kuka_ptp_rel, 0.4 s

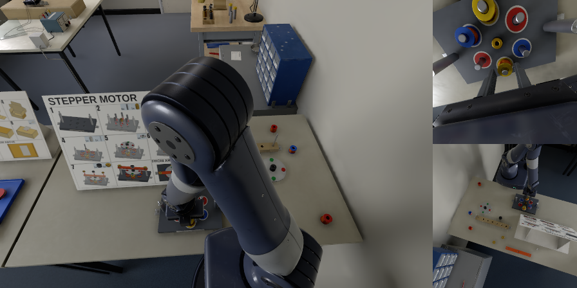R joints -55 36 123 0 21 55, 221 232 57, -1 -1 -100, 0 -100 1, 39. Torso joints 590. Base. Head -3 53. Camera 15 151 758, 60 -4 -80, -6 -100 0

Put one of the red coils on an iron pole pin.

PTP_REL {A1 5.33, A2 -15.13, A3 2.98, A4 -0.13, A5 12.11, A6 -5.22}
